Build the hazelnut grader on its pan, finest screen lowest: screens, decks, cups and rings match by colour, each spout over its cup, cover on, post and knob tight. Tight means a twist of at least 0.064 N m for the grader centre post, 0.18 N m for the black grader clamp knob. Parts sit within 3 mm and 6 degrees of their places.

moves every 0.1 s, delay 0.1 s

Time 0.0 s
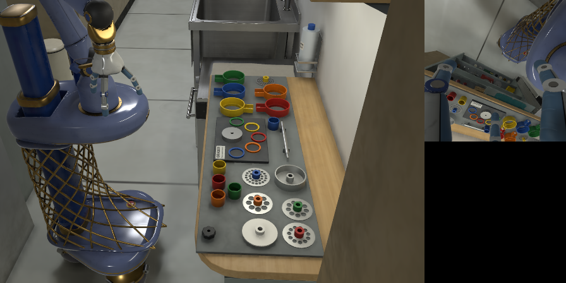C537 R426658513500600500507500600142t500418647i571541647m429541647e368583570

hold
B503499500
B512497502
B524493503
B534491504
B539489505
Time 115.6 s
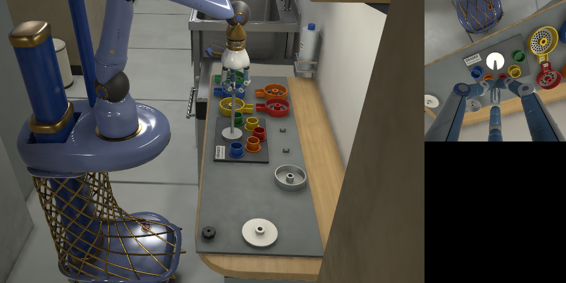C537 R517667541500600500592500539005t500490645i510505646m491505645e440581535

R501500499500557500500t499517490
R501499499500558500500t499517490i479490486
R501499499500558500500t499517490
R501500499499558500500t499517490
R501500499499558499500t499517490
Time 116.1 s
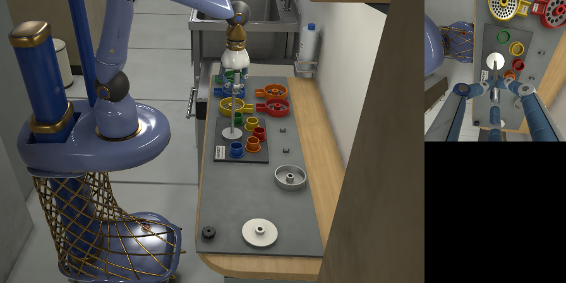C537 R517667541499600500581501441006t500489645i510505646m491505645e440581537

R501499499500558499500t499517490
R501499499500557500500t499517490i480490487
R502500499500557500500t499517490
R502500499500558500500t499517490
R501499499500557500500t499517490m521486484
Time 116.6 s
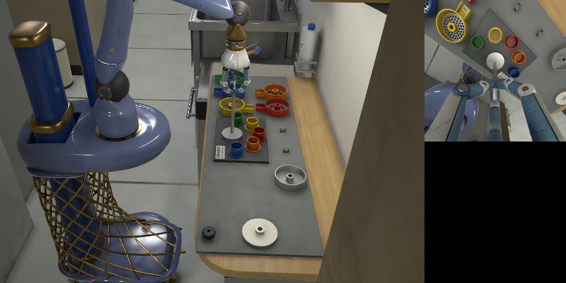C537 R517667541500600500491500400005t500489645i509505646m490505645e440581538

R501500499500558500500t498517490
R501500499499558500500t498517490
R501499499499555500500t498517490
R501500499500545500500t498517490i481490487
R501500499500535499500t498517490
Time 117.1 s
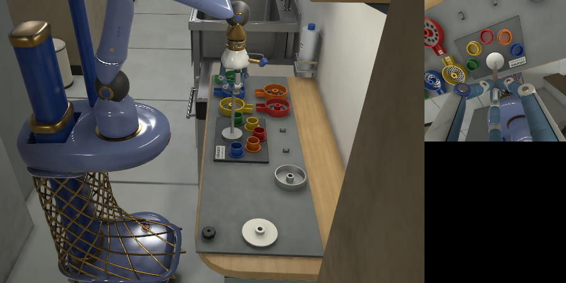C537 R517667542500600500414500450006t500489645i509505646m490505645e440581539

R501499499500529500500t498517490
R501499499500527500500t498517490
R501499499500519500500t498517490
Rt498517490
Rt498517490m522485483
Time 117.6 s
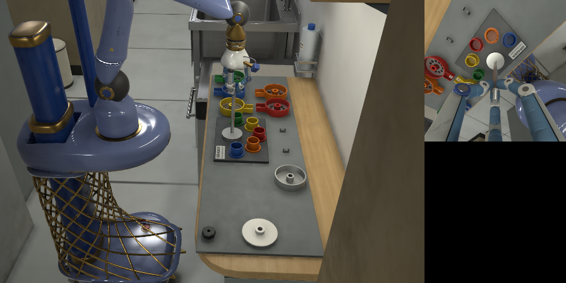C537 R518667542500600500401500486005t500490645i509505646m490505645e440581539

Rt498517490
Rt499514492i484491490m519487487
R501500499t499506497i493496496m508494495
Rt500499500i501500500m499500500
R501500499499498500500i501500500m499500500
R500500499499497500500t500498500i501501500m499500500
R500500499500494500500t500498500i502501500m499500500
R500500499500488500500t500496500i504502500m498501499
R501500500500472500500m498502499
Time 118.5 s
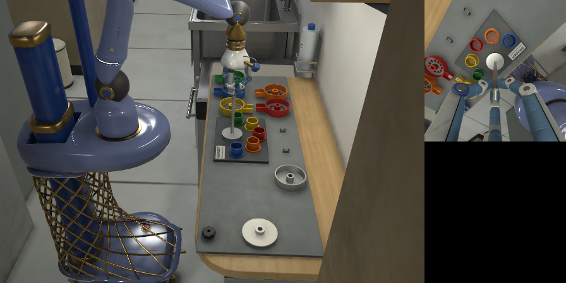C537 R518667541500600500402500479012t500487646i511507646m487506647e440581539

R500500500500454500500i502501500m498502499
R500500500500443500500
R500500500500440500500i501501500
R500500501500439500500t500498501i502501500m499501501
R500500500500440500500
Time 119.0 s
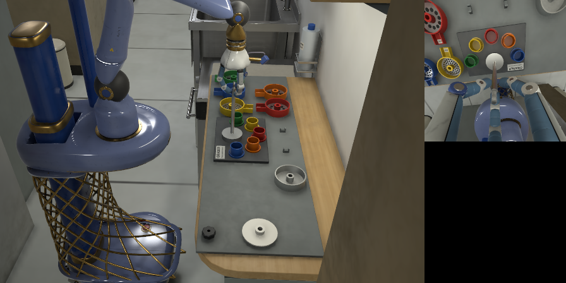C537 R518667541500600500454500411018t500484646i514508646m485508645e440581538

R500500499500440500500t500498501
R500500500500439500500
R500500500500440501500t500499500
R500500500500440501500
R500500500500440500500
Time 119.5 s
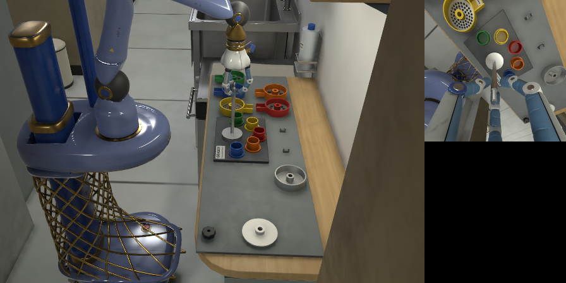C537 R518667541500600500557500418021t500482647i516509646m484509646e440581538

R500500500500440500500
R500499500500440500500
R500499500500440500500
R500500500500441500500
R499500500500439500500
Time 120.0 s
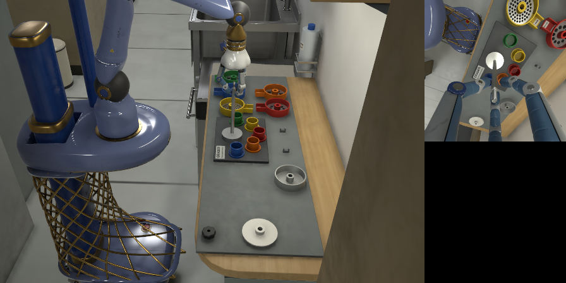C537 R518667541501600500599499511021t500481646i516509646m484509646e440581537

R500500500500439501500
R500499500500440500500
R500499500500440500500
R500500500500440500500
R500500500500440500500
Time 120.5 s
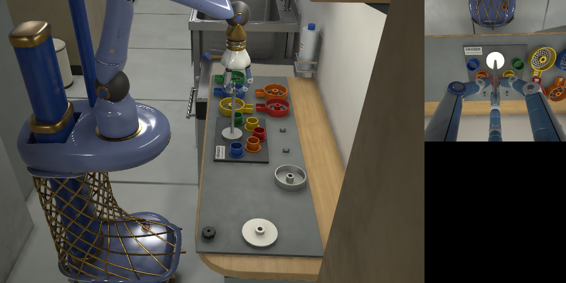C537 R518667541500600500537500593021t500481646i516509646m484509646e440581536

R500500500500440500500
R500500500500440500500
R500500499500440500500
R500500499500439500500
R500500499500441500500
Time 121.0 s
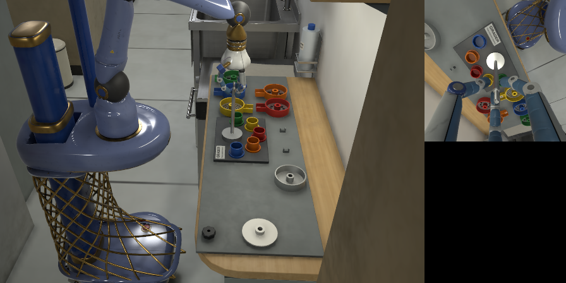C537 R518667541500600500435499576021t500481646i516509646m484509646e440581535

R500500500500455499500
R500501500500472499500
R499500501500483500500
R500500500500486500500
R500500500500486500500
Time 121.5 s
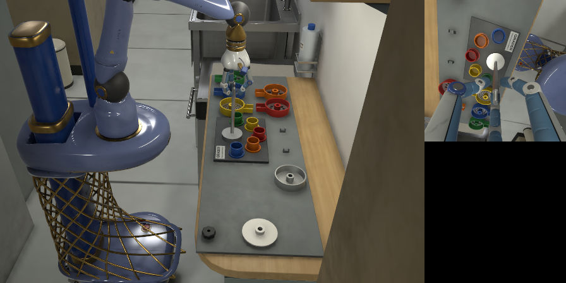C537 R518667541500600500403500524021t500481646i516509646m484509646e440581534

R500500500500486500500
R500500500500486500500
R500501500500486500500e502502488
R500500500500489500500e502503480
R500499499500494500500
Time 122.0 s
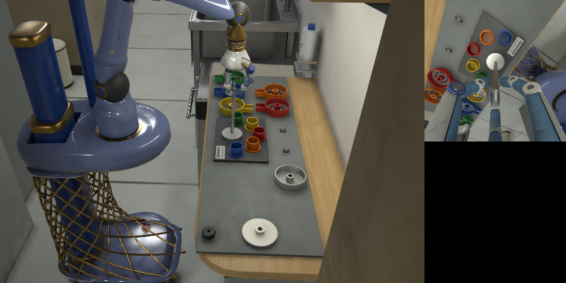C537 R518668542500600500400500499021t500481646i516509646m484509646e441582530

R500499500
hold
hold
R500500500500501500500t500505500i496498500m504498500
R500499500500502500500
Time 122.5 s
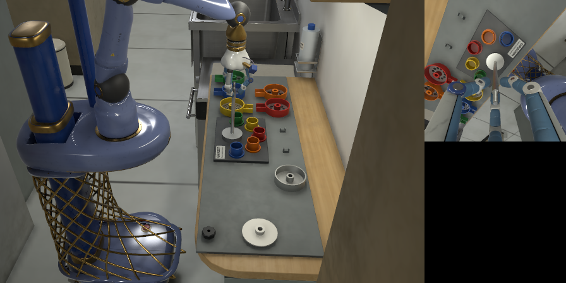C537 R518668541500600500400500496021t500481646i516509646m484509646e441582529

R500499500500503500500i496498500m504498500
R500499500500505500500t500505500i496498500m504498500
R500500500500510500500t500505500i496498500m504497500
R500500500500517500500i496498500m500500499
R500500500500534500500t500501500i499499500m502499499
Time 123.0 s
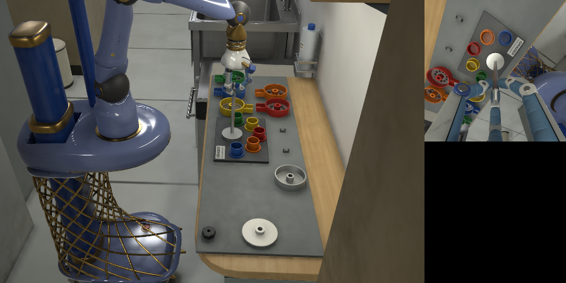C537 R518667541500600500400500508009t500489647i511506647m488507647e441582529

R500500500500549500500t500507496i490495494m511493494
R499500500500558500500t500514492i482490488m520488488
R499500500500560500500t500518489i476488482m524485483
R500500500500559500500i476489483
R500499500500559500500
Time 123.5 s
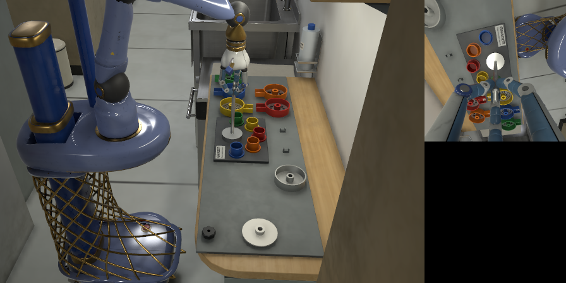C537 R518668541500600500445500584006t500491646i510504646m490507646e440581532

R500499500500560500500i476490484m522486484
R501499500500560500500
R501499500500560500500i476491484
R501499500500559500500
R502499500500560500500
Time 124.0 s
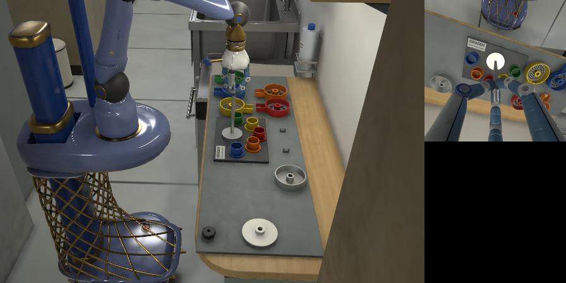C537 R517668541500600500547500588005t500491646i510504646m490506646e440581534

R502499500500559500500
R502499500500559500500
R502499500500560500500
R502499499500560500500i475492483
R502499499500560500500
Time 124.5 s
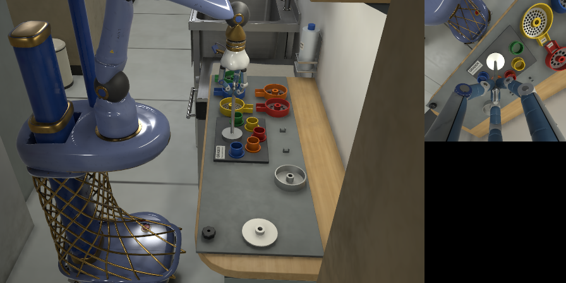C537 R517668541500600500600500501005t500490646i510504646m490506646e440581536

R502499499500560499500
R501499499500559499500
R501499498500560500500
R501499498500559500500
R501499498499560500500
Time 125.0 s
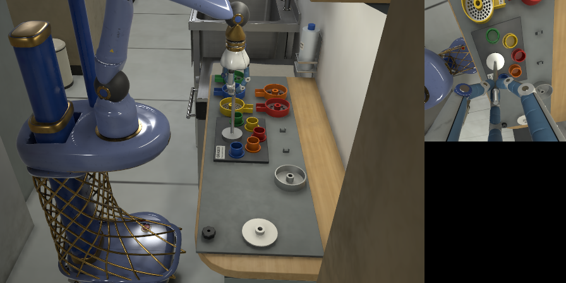C537 R517668542500600501549501413005t500490646i510504646m490506646e440581537

R500499498499560500500i475493484m522487484
R500499498500559500500e500500498
R500499498500559500500
R500499498500560500500
R500499498499558500500
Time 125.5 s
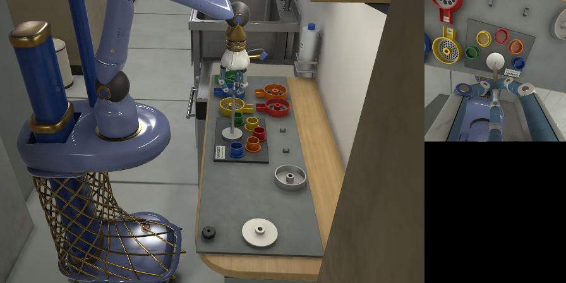C537 R518668542500600500447500415005t500490646i509505646m490506646e440581537

R500499499499550500500
R500499499500542500500
R499499499500537500500
R499499499500526500500
hold
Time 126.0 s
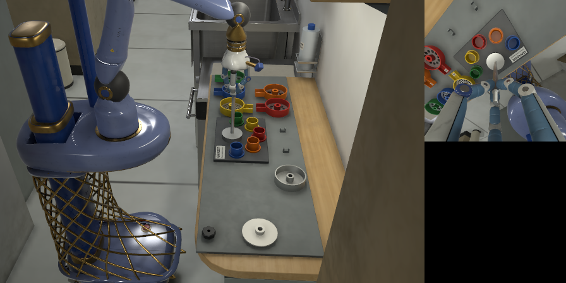C537 R518668541500600500402500480005t500491646i509506646m489505646e440581538

hold
hold
Rt500510494i485494491m515493491
Rt500502499i497499499m503499499
R499499500500498500500t500499500i501500500m499500500
R499500501500497500500t500499500i501501500m499501500
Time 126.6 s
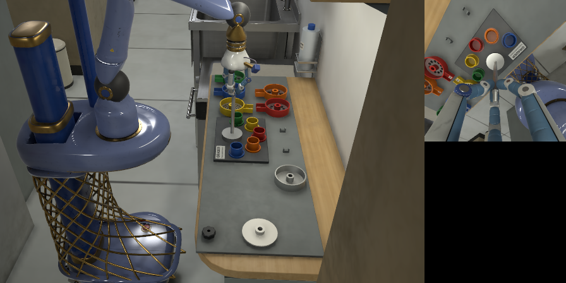C537 R518668541500600500401500483008t500489646i510506646m487506647e440581538

R499500501500493500500t500498499i501501499m499501499
R500500501500486500500t500498499i502502499m498502499
R500500500500468500500t500494500i505503500m496503500
R500500500500451500500t500493501i506503501m497503501
R500499500500442500500t500495501i504502501
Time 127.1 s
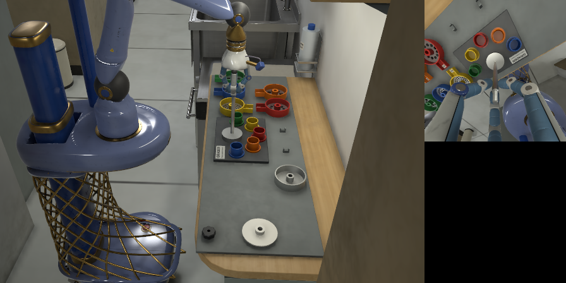C537 R517668542500600500418500443018t500483646i514509646m484508646e440581538

R500499500500440500500
R500500499500440500500
R500500499500440500500
R500500499500440500500
R499499500500440500500
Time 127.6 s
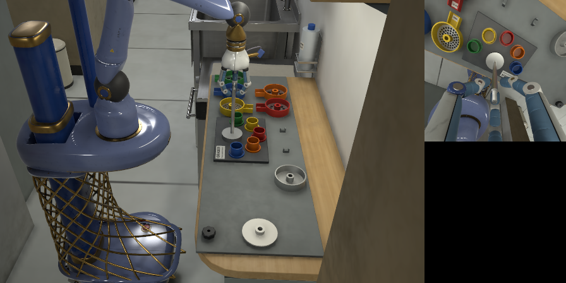C537 R517668541500600500512500401022t500481647i516509646m483509647e440581537

R500499500501440500500
R500500500501440500500
R501500500500440500500
R500500500500440500500
R500499500500439500500
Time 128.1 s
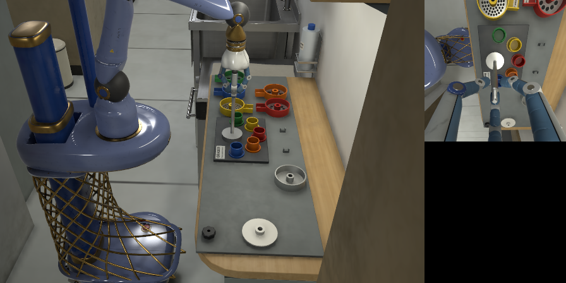C537 R517668541500600500593500464022t500481647i516509646m483509647e440581536

R500500500500440500500
R500500500500440500500
R499500500500440500500
R499499500500440500500
R500499500500440500500
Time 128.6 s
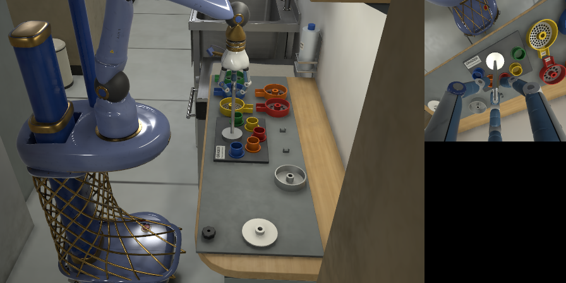C537 R517668541500600500576500565022t500481647i516509646m483509647e440581535

R501499500500440500500
R500500499500440500500
R500500500500439500500
R500500500499440500500
R500500500500440500500
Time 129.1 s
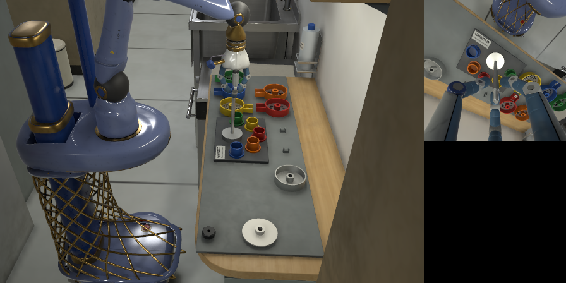C537 R518667541500600500478500598022t500481647i516509646m483509647e440581534

R500500500500440500500
R500499500500440500500
R500500500500443500500
R500500500500457500500
R500500500500473499500
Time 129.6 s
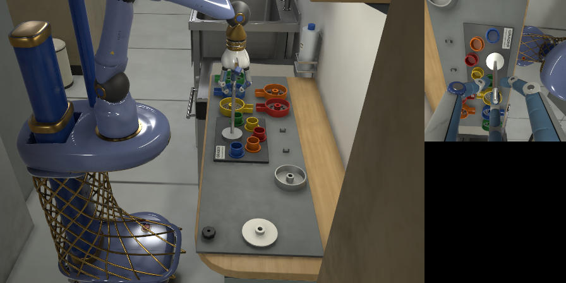C537 R518668541499600500406500535022t500481647i516509646m483509647e440581533

R500499500500482499500
R499499500500484500500
R500500500500484500500
R500500500500484500500
R500500500500484501500e503502485
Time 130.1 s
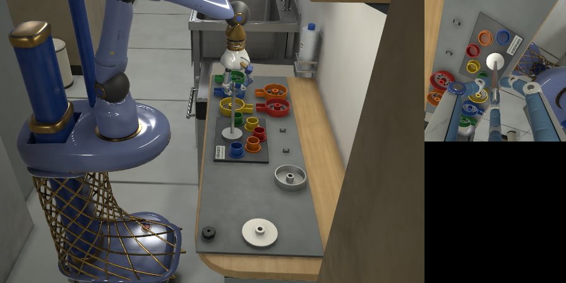C537 R518667541500600500400500504022t500481647i516509646m483509647e440581532

R500500500500489500500e503503481
hold
hold
R500499501500500500500
Rt500502500i499499500m502499500
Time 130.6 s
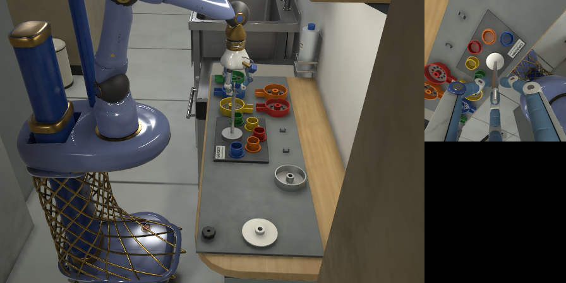C537 R518667542500600500400500494022t500481647i516509646m483509647e440582528

Rt500505500i496498500m505498500
R500500500500502500500t500505500
R500500500500503500500t500505500i496498500m505497500
R500500500500505500500t500505500i496498500m505497500
R500500500500509500500t500505500i496498500m505497499
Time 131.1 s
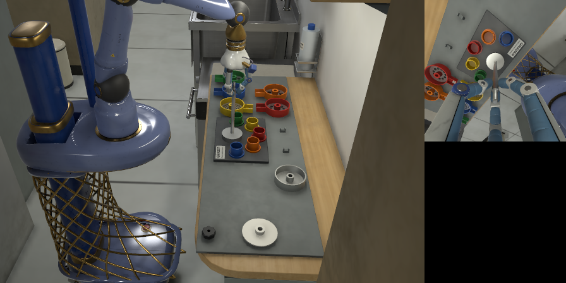C537 R518667542500600500400500498011t500487647i512507646m488507647e440582528

R500500500500514500500t500505500i496497500m501500499
R500500500500530500500t500503498i497498498m505497497
R500501500500547500500t500512493i485491490m517489489
R500501500500557500500t500521486i475486480m528482479
R500500500500559500500t500525483i471484475m531481474
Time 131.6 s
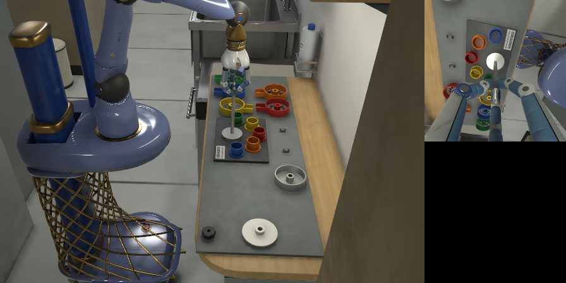C537 R518668541500600500418500557006t500490646i510505646m491506647e440582530

R500499500500560500500t500524484i471484476m530481475
R500499500500559500500
R500499500500559500500
R500499500500560500500i471485477
R500499500500560500500
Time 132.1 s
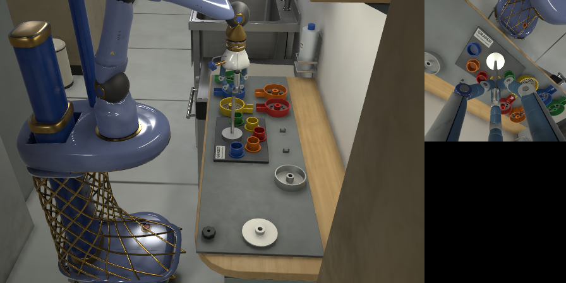C537 R518668541500600500511500599005t500490646i510505646m491506646e440581533

R500499500500560500500
R500499500500559500500
R500499500500559500500
R500499500500560500500
R500499500500560500500
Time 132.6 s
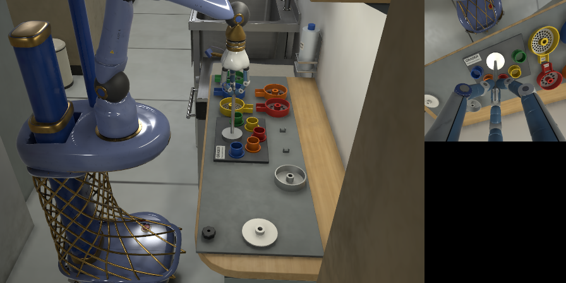C537 R517668541500600500593500538005t500490646i510505646m491506646e440581535

R501499500500559500500m528480476
R501499500500559500500
R500499500500560500500
R500499500500559499500
R500499499500560499500
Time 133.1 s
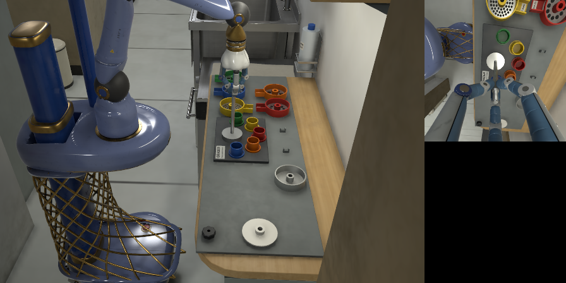C537 R517668541500600500578500437005t500490646i510505646m491506646e440581536

R500499499500559500500i471486477
R500499499500559500500
R500499499500560500500
R500499500500560500500
R500499500500560500500
